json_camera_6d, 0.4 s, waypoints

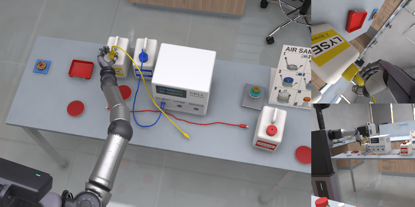R -195 -226 1775, 47 -71 53, -88 -38 27, 31, tips 13 18 105, 18 61 105, 3 61 105, -11 61 102. Base. Camera 2538, -6 -42 -91
{"arm": {"position": [-0.195, -0.226, 1.775], "rotation": [-0.013, 0.595, 0.804, -0.883, -0.384, 0.270], "gripper": 0.031, "thumb": [0.013, 0.018, 0.105], "index": [0.018, 0.061, 0.105], "middle": [0.003, 0.061, 0.105], "ring": [-0.011, 0.061, 0.102]}, "base": [0.000, 0.000, 0.000]}

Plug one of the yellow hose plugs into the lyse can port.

{"arm": {"position": [-0.224, -0.181, 1.741], "rotation": [-0.012, 0.594, 0.804, -0.883, -0.385, 0.270], "gripper": 0.031, "thumb": [0.012, 0.018, 0.104], "index": [0.017, 0.061, 0.105], "middle": [0.003, 0.060, 0.105], "ring": [-0.011, 0.061, 0.102]}, "base": [0.000, 0.000, 0.000]}
